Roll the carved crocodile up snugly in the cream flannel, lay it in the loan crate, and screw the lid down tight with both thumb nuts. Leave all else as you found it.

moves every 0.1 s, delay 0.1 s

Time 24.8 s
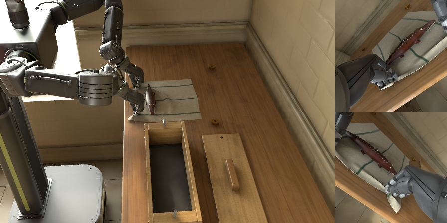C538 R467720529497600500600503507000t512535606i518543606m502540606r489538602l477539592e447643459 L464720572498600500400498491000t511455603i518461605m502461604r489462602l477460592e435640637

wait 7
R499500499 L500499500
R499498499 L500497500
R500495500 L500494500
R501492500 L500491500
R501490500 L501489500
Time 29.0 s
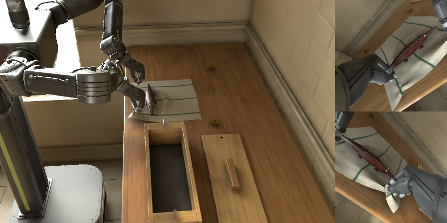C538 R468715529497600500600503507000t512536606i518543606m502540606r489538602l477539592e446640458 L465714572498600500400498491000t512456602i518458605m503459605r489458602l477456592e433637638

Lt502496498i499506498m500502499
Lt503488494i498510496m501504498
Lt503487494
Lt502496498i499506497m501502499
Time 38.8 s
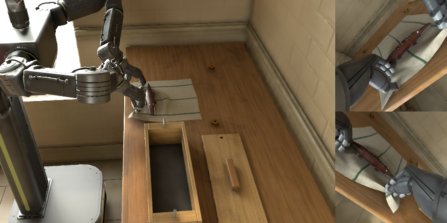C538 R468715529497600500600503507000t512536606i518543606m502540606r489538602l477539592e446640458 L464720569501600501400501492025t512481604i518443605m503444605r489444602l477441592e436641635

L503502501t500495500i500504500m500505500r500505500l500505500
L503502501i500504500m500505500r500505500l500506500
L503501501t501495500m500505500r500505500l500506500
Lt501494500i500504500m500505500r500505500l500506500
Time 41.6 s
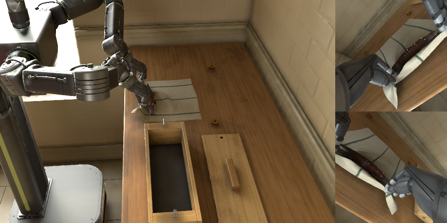C538 R473710529493600499599507507000t512536606i518543606m502540606r489538602l477539592e445637457 L468712570496600499400496492000t513469605i518458606m504460606r489462603l477460591e434637638

R508497500500500503500e500495502 L509495501500500505500
R507497499500500503500 L510495502500500505500
R507497500500500503500 L510496502500500505500
R507498500500500503500 L510496502499500504500
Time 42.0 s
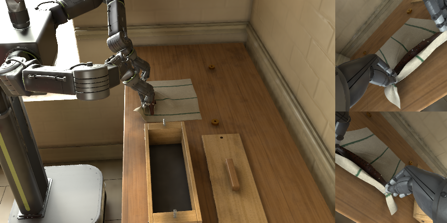C538 R476709529490599499599511507000t512536606i518543606m502540606r489538602l477539592e445636458 L471711570491600499401491492000t513469605i518458606m504460606r489462603l477460591e433636638

R506498501499500503500 L509497501500500504500
R505499501 L509498501500500503500e501497496
R503499501
L503499501500500501500
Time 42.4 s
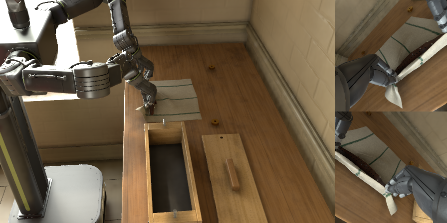C538 R478709530486599498599514507000t512536605i518543606m502540606r489538602l477539592e445636458 L475710571487599499401487492000t513469605i518458606m504460606r489462603l477460591e434635637

hold
hold
hold
hold
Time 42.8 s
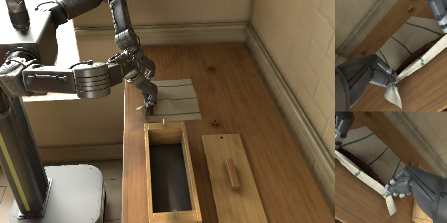C538 R478709530486599498599514507000t512536605i518543606m502540606r489538602l477539592e445636459 L475710571486599499401486492000t513469605i518458606m504460606r489462603l477460591e433635637

R501500499500500502500 L500500500500500501500
R504500499500500503500 L502500501500500503500
R506500499500500504500 L505500501500500504500
R507500500500500505500 L507500501499500505500
R507501500500500506500 L508500500499500505500t501485495
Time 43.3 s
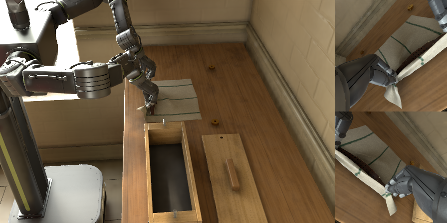C538 R480709530482598498598518507000t512536605i518543606m502540606r489538602l477539592e446636459 L476710571482598499402482492000t513469605i518458606m504460606r489462603l477460591e434635636

R508501500500500506500 L508500500499500505500
R509502500500500506500 L509501501500500506500
R511503500500500506500 L510501501500500506500
R512504500500500507500 L510501501500500507500
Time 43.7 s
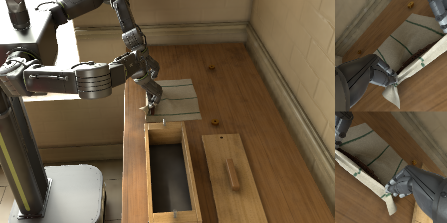C538 R482709530476597498597524507000t512536605i518543606m502540606r489538602l477539592e446637460 L479711571477597498403477492000t513469605i518458606m504460606r489462603l477460591e435636635

R511504501500500507500 L510501500500500507500
R510505501500500507500 L509501500499500507500
R510505501500500506500 L509502500499500506500
R509505501500500506500e505504510 L509503501499500506500
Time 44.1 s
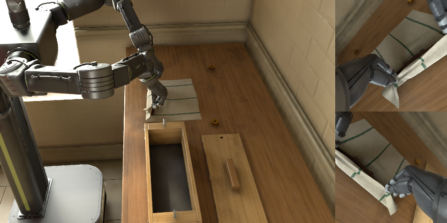C538 R486711530468595498595532507000t512536605i518543606m502540606r489538602l477539592e448639462 L482711571469595498405469492000t513469605i518458606m504460606r489462603l477460591e436638633

R509506501499500506500 L509504501500500506500
R508507501499500506500 L508505501500500506500
R507506501499500506500 L508506500500500506500
R506505500500500505500 L507506500500500505500
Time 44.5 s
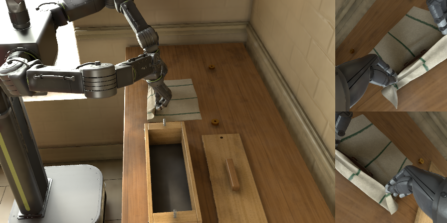C538 R489713530461592497592539507000t512536605i518543606m502540606r489538602l477539592e449641466 L485713571462592497408461493000t513469605i518458606m504460606r489462603l477460591e438640630

R505504500500500504500 L506505500500500504500
R505504500500500503500 L505505501500500504500
R504504501499500503500 L504504501
L503503501500500502500
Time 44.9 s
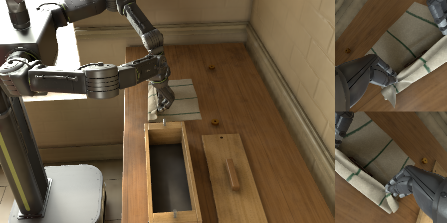C538 R490715530457590497590543507000t512536605i518543606m502540606r489538602l477539592e450643467 L487714571457590497410457493000t513469605i518458606m504460606r489462603l477460591e440642628

hold
hold
L499500500
hold
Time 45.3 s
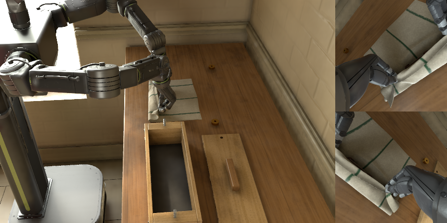C538 R491715530456590497589544507000t512536605i518543606m502540606r489538602l477539592e451643468 L488715572456590497410456493000t513469605i518458606m504460606r489462603l477460591e440643628

hold
L501501500t501487496i499505498m500503498r500498500l499498501
L503502501t500498498i499495500m499493499r499491501l498493501
L505503501t500509499i500486500m500484499r499479502l498484501e503501495
L508502501t500513499i500481501m500482500r500480500l500480500
L509499501t499514500i500485499m500487500r501487499
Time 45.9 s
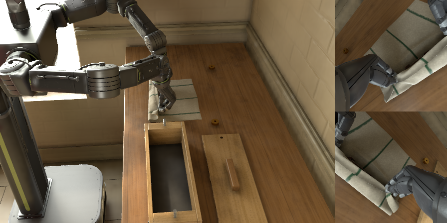C538 R491715530456590497589544506000t512536605i518543606m502540606r489538602l477539592e451643468 L489716572456590497411456493009t513472604i518451607m503450605r488448604l475449593e440643627

L510495500t499507500m500493500r501494498l502493499
L508489501500500497500l501497499
L505484501500499493500
L501480501500499489500l500499500
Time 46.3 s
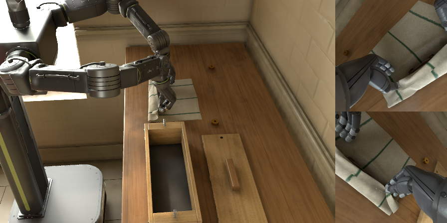C538 R491715530456590497589544507000t512536605i518543606m502540606r489538602l477539592e451642468 L493714572458591497409458493030t512482605i518439606m503440605r489439602l477438591e441642626

L497477500501500485500
L493478499501500483500
L491480499501500483500e489481511
L492486499501500487500
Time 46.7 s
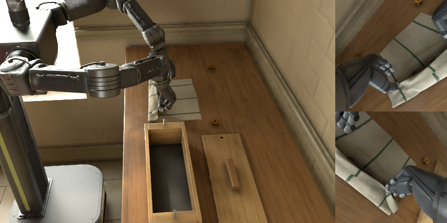C538 R491715530456590497589544507000t512536605i518543606m502540606r489538602l477539592e451643468 L492708572472596498404472492030t512482605i518439606m503440605r489439602l477437592e437636630

hold
hold
hold
hold
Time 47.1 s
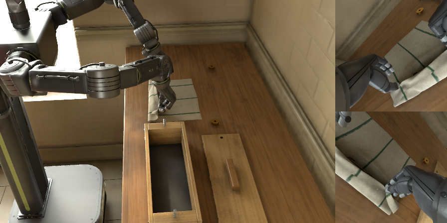C538 R491715530456590497589544507000t512536605i518543606m502540606r489538602l477539592e451643468 L491705572481598499402481492030t512482605i518439606m503440605r489439602l477437592e436634631

hold
Lt504498500i500497500m500499500
Lt525487498i501481499m500490502r500496501l500499500
Lt541470487i502464494m500471503r499483501l498492499
Lt539454473i504450479m500448492r497457493l494481496
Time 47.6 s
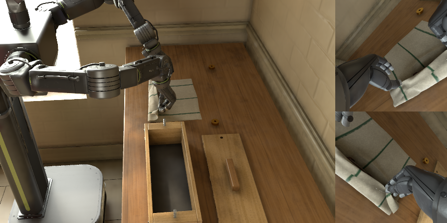C538 R491715530456590497589544507000t512536605i518543606m502540606r489538602l477539592e451643468 L491705572481598499402481492034t537471603i519420605m503428608r489433603l476435592e436634631

Lt517448463i503463480m501449483r496448482l491468486
Lt495457467m501463479r497460480l492469482
Lt488475482i501492493r499481485
Lt494491492i501495495m500493492r500495495
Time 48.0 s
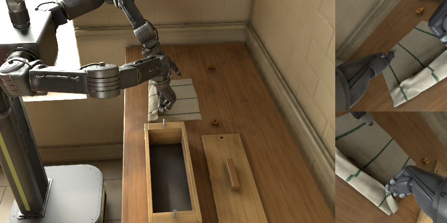C538 R491715530456590497589544507000t512536605i518543606m502540606r489538602l477539592e451643468 L491705572481598499402481492025t552416563i522383585m504374589r485380584l467399575e436634631

Lt495497499m500497497r500498497l500497497
R500501500t504527487i498485493m502494496r500502501l499502500 L497499499500501499500t496499501
R502502500t502510495i500497498m501504498r500507501l498508501 L494499497499502497500t497499500
R505503500t500488500i500512500m501516500r498521502l498520501 L490500495499503495500t499500500m500500499
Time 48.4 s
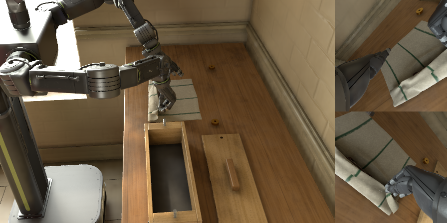C538 R491716530456590497589544507000t513537605i519544606m502542605r489540602l476542592e451643468 L491705572482598499402482492025t547413563i523380581m504371586r485378582l467397572e436634632

R507502500t500482499i500516499m501515500r499519500l500520500 L487501494499504494500t499500500m500501500
R510501500t500479499i499517499m501513500r501514499 L485502492499504493500t500500501m500500499
R511498501t500488500i499509500m501509500r501506499l502506499 L484503491499505492500
R511494501t500496500m501505500l501503499 L483503490499505491500
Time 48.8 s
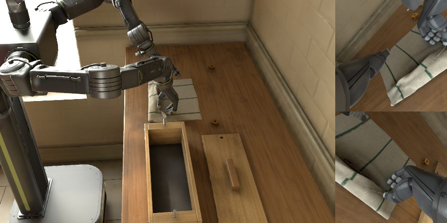C538 R495716531456590497589545507029t512518604i518561605m503558605r489560602l476561592e452644470 L487706569489599498401489497025t547413563i523379581m504371585r485378582l467397572e435634633

R510489502m500502500 L482504489498506490500
R508488500i500499500 L482504489498506490500
R507490499 L482505488498506490500m500500501e500505503
R507493496 L482506488498506489500e501506501
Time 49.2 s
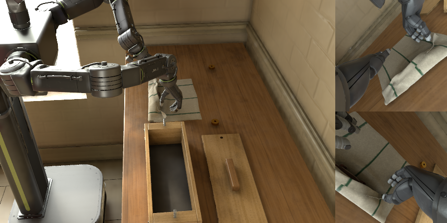C538 R498713531456590497589544507030t513518604i518561605m503560605r489561602l477563592e452644471 L482707566500600497400501504025t547413563i523379581m504371585r485378582l467397572e434635635

R508495493 L482507488498507489500
R509495491 L483508487498507489500
R510494490 L484508487498507489500
R512493490 L485508486498507488500m500500499
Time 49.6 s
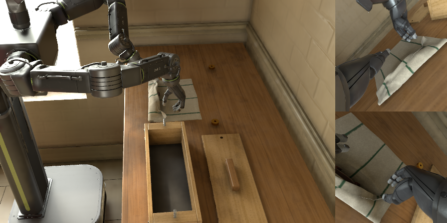C538 R501712528456590497589544506030t513518604i518561605m503560605r489561602l477563592e452644471 L477710562513599495401513511025t547413563i523379581m504371586r485378582l467397572e435638635

R513493490 L485507485498507488500
R514493491e501499505 L486507485498507489500m500500499
R513493491e502499505 L487509485498506490500
R513493492500500500500e502499506 L489512487498506490500
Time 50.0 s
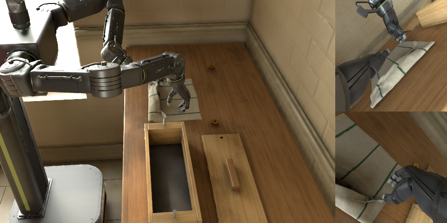C538 R506709525456590497589544507030t513518604i518561605m503560605r489561602l477563592e452644472 L473713556526596491406527519025t547413563i523379581m504371585r485378582l467397572e437643634

R512494491 L490514487498506490500
R512494491 L491515488498506490500
R511494491 L493515489498505491500
R510494492 L493515491499505492500
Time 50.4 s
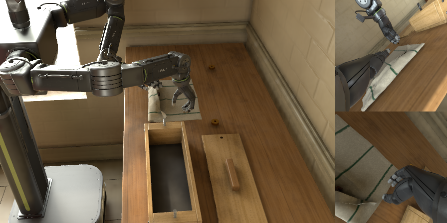C538 R510708522455589497589545507030t513518604i518561605m503560605r489561602l477563592e452644473 L471717553534593487410536523025t547413563i523379581m504371585r485378582l467397572e439650632

R508495493 L494514492499504493500e504516493
R506496494 L495511494499503495500
hold
hold
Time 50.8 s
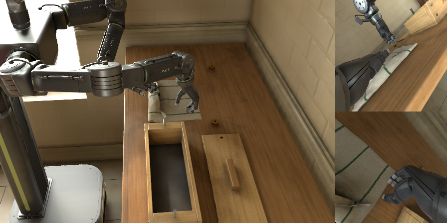C538 R512707520455589497589545507030t513518604i518561605m503560605r489561602l477563592e452645473 L470721551539591485413542526025t547413563i523379581m504371585r485378582l467397572e440655630

hold
hold
L497499500
L494499499
L491500499
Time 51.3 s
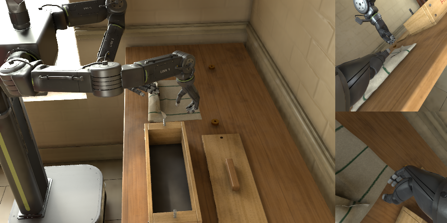C538 R513706520455589497589545507030t513518604i518561605m503560605r489561602l477563592e452645473 L469721551539591485413542526025t547413563i523379581m504371585r485378582l467397572e440655630

L489501499
L489502499
L489503500
L489504500
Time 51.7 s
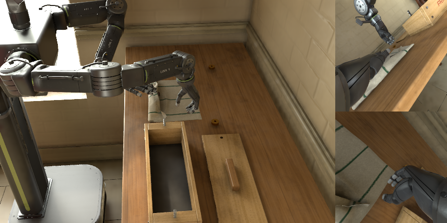C538 R513706520455589497589545507030t513518604i518561605m503560605r489561602l477563592e452645473 L466722550540591485413542526025t547413563i523379581m504371585r485378582l467397572e440657629

L490505500
L492506499
L493507499
L495508499
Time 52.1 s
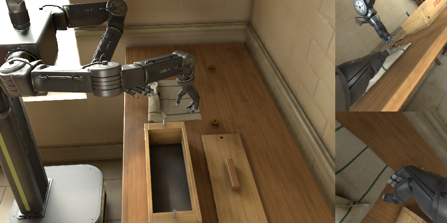C538 R513706520455589497589545507030t513518604i518561605m503560605r489561602l477563592e452645473 L464724550540591485413542526025t547413563i523379581m504371585r485378582l467397572e440659629

L498509499
L503507500e497511503
L507504501e496510506
L510502502
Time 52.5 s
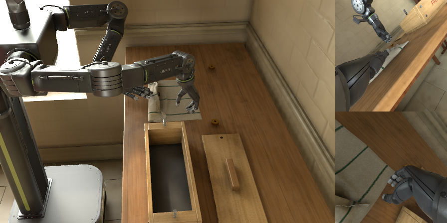C538 R513706520455589497589545507030t513518604i518561605m503560605r489561602l477563592e452644473 L465726550539591485413542526025t547413563i523379581m504371585r485378582l467397572e440662629

L511500501
L511500500
L511500500500500499500
L510500501
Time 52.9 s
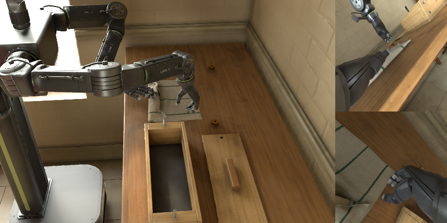C538 R513706520455589497589545507030t513518604i518561605m503560605r489561602l477563592e452645473 L469726550540591485413542526025t547413563i523379581m504371585r485378582l467397572e439662630

L510500501
L509499502
L508499501
L507499501
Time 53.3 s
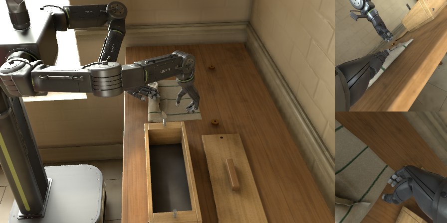C538 R513706520455589497589545507030t513518604i518561605m503560605r489561602l477563592e452645473 L472727550540590485413543526025t547413563i523379581m504371585r485378582l467397572e439662631

L506499501
L504499500
hold
L500500500
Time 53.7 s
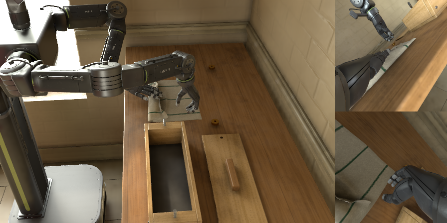C538 R513706520455589497589545507030t513518604i518561605m503560605r489561602l477563592e452645473 L473726550540590485413543526025t547413563i523379581m504371585r485378582l467397572e439662631

hold
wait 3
L499501500
L499502500
L499504500
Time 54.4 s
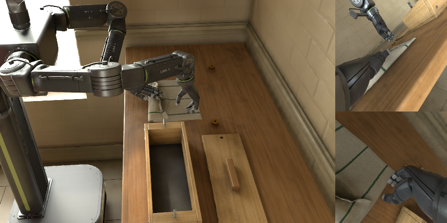C538 R513706520455589497589545507030t513518604i518561605m503560605r489561602l477563592e452645473 L473727551540590485414543526025t547413563i523379581m504371585r485378582l467397572e439662631

L499504500
L499504500
L499503500
L501503500
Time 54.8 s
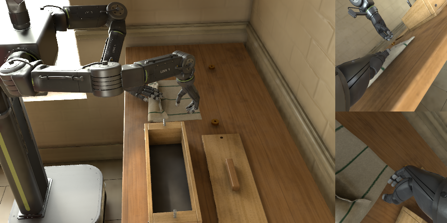C538 R512706520455589497589545507030t513518604i518561605m503560605r489561602l477563592e452645473 L473728551540590485414543526025t547413563i523379581m504371585r485378582l467396571e439663631

L503503500l500501500
L504502501
R499500500 L504501501
L505501501l499502501
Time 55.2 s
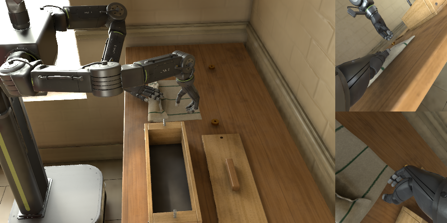C538 R512706520456590497589545507030t513518604i518561605m503560605r489561602l477563592e452645473 L474728551541590485414543526025t547413563i523379581m504371585r485378582l467396571e439664631

L505501500l499502500
L506502500
L505501500
L504500501l500500501
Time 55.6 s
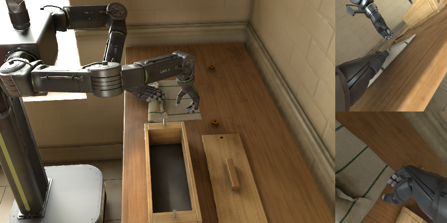C538 R513707520455589497589545507030t513518604i518561605m503560605r489561602l477563592e452645473 L476729551540590485414543526025t547413563i523379581m504371585r485378581l466398571e439664631

L504500501
L505500501l501501502
L505501501l501500500
L505502500l500499499
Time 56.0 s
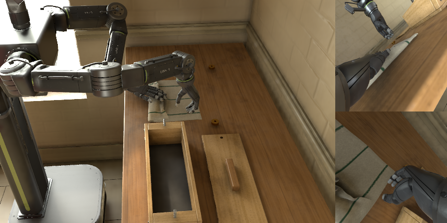C538 R512706520455589497589545507030t513518604i518561605m503560605r489561602l477563592e452645473 L478729551540590485414543526025t547413563i523379581m504371585r485378581l467398573e439664631

L504503500t500500499
L504503500
L505502501
L505502501t499500500
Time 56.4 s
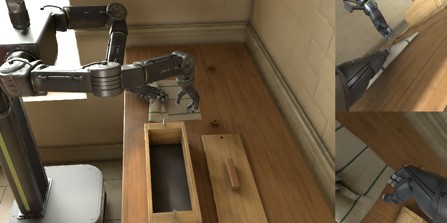C538 R512706520456590497589545507030t513518604i518561605m503560605r489561602l477563592e452645473 L480730551540590485414543526026t548413562i523378580m504371585r485378581l466397571e439664631

L505501501t498499501
L505501501i499502502
L505502501
hold
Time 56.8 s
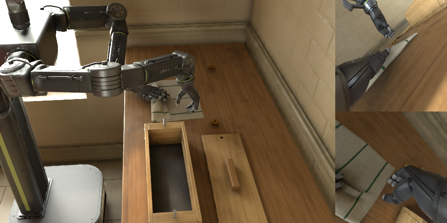C538 R512706520455589497589545507030t513518604i518561605m503560605r489561602l477563592e452645473 L481730551540590485414543526025t548413562i522379581m504371585r485378581l466397571e439664631

Lt498500501
Li500501502
Lt497500502
hold
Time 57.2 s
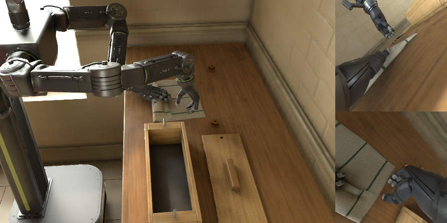C538 R512706520456590497589545507030t513518604i518561605m503560605r489561602l477563592e452645473 L482730551541590485414544526026t547413562i522377579m504371585r485378581l466397571e439664631

Li500503504
hold
Li501505505
hold
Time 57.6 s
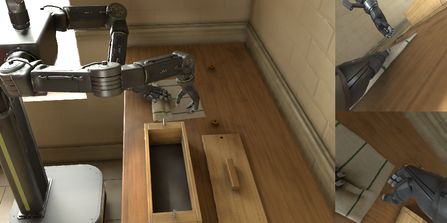C538 R512707520455589497589545507030t513518604i518561605m503560605r489561602l477563592e452645473 L482730551541590485414543526025t547413563i522379581m504371585r485378581l466397571e439664631

hold
Li500503503
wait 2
R499495498 L499495500t497499500i500502502
R498491495500500499500 L499490500
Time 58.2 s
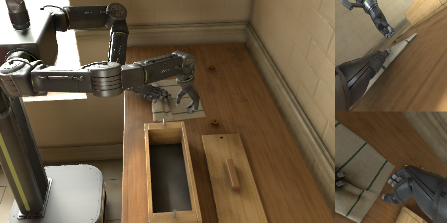C538 R512706520455589497589545507030t513518604i518561605m503560605r489561602l477563592e452645473 L482730551540590485414543526023t546412563i522381583m504371585r485378581l466397571e439664631

R498486491500500498500 L500483500i500501502
R497483487500501497500 L500479500t501500500i500499500e501483501
R496481486500500497500 L499476499500499501500i500498498
R495479486500500497500 L500474499500498501500t502501500
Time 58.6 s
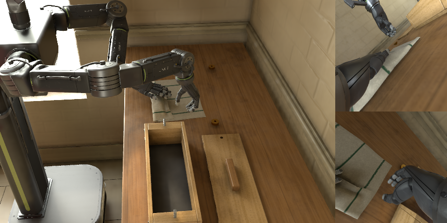C538 R512701516458591497591542506030t513518604i518561605m503560605r489561602l477563592e451642469 L482723551540591485413542526024t546412563i523381583m504371585r485378581l466397571e439660631

R494477486500500497500e492486485 L502472498499495503500
R493476486500500497500e490482485 L504471498499492504500i500499499
R492476486501500497500e489479486 L505470498498487507500
R491478486500500497500e489482486 L506471498497484508500
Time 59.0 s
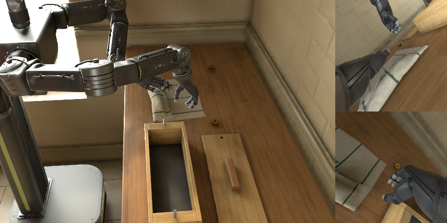C538 R511695512461592497592539506030t513518604i518561605m503560605r489561602l477563592e448636463 L483715551537592487410539519025t547413563i523379581m504371585r485378581l466397571e440654630

R492479486500500497500e490486487 L507472499497482509500
R492480487500500497500e491489487 L508474500497481510500e505476484
R492483488 L507477500497482510500e505472481
R492485491500500498500 L506481499497483509500e504470480
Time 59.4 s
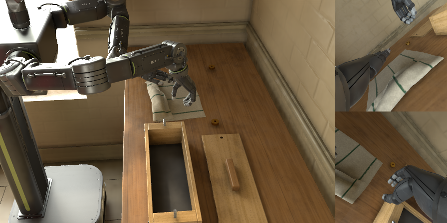C538 R508688508464593498593536506030t513518604i518561605m503560605r489561602l477563592e444631458 L486707551529595490404529498025t547413563i523379581m504371585r485378581l466397571e441646626

R494490494 L503487499e503478484
hold
L500497501500498501500
L499499501500499500500
